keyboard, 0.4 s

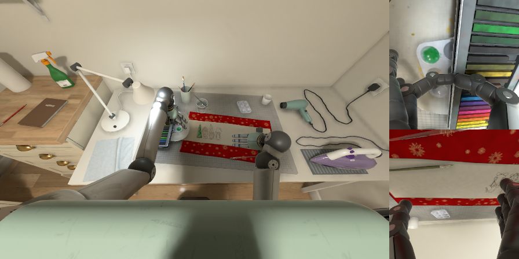R 279 591 328, -1 87 50, -100 -1 -1, 126, tips 0 -73 145, 23 72 147, 0 72 147, -23 72 147. L -139 661 488, 0 100 0, -100 0 8, 0, tips 0 9 128, 23 -83 143, 0 -6 131, -23 -83 143. Base. Head 0 56. Camera 1462, 0 83 56, 100 0 0

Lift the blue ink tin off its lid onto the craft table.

L> r2
